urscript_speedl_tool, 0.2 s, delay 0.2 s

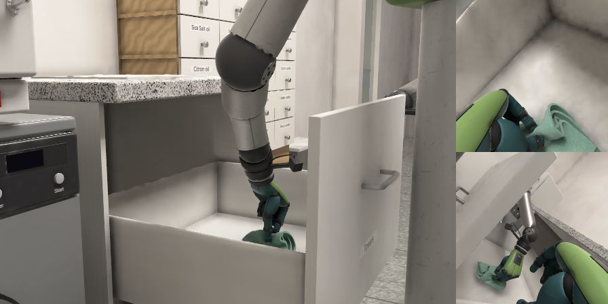R 305 196 1218, -52 81 -27, -65 -58 -49, 29, tips 15 16 124, 15 77 125, 6 43 74, -10 40 66, -21 39 60. L 99 384 1085, -16 96 -21, -60 -26 -76, 0, tips 17 -33 125, 17 -52 126, 6 -45 63, -10 -43 56, -22 -42 51. Camera 923, 0 17 99, 100 0 0

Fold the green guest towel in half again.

speedl(in_tool([0.000, 0.000, 0.000, 0.00, 0.00, 0.00]), a=5) # right
rq_move(178) # right
set_thumb([0.000, 0.000, 0.000]) # right
set_index([0.000, 0.000, 0.000]) # right
set_middle([0.000, 0.000, 0.000]) # right
set_ring([0.000, 0.000, 0.000]) # right
set_little([0.000, 0.000, 0.000]) # right
speedl(in_tool([-0.003, -0.034, -0.005, 0.05, 0.02, 0.00]), a=5) # left
rq_move(255) # left
set_thumb([0.000, 0.000, 0.000]) # left
set_index([0.000, 0.000, 0.000]) # left
set_middle([0.000, 0.000, 0.000]) # left
set_ring([0.000, 0.000, 0.000]) # left
set_little([0.000, 0.000, 0.000]) # left
